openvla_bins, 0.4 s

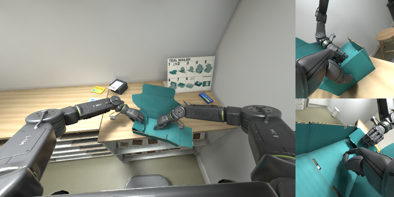R 92 199 682, -2 67 74, -100 -1 -2, 0, tips 28 65 79, 25 87 104, 4 33 54, -9 32 49, -18 31 46. L -67 157 663, 29 70 65, -92 1 40, 40, tips 13 -17 104, 18 -69 106, 4 -70 105, -11 -68 102, -23 -69 91. Base. Head -3 48. Camera 1511, 0 -67 -74

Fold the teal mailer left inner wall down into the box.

118 114 91 128 144 145 0 128 128 128 128 138 125 128 128 128 128 128 128 128 128 128 128 128 128 128 128 128 95 127 135 131 128 127 128 128 130 128 128 129 127 128 132 128 128 128 128 128 128
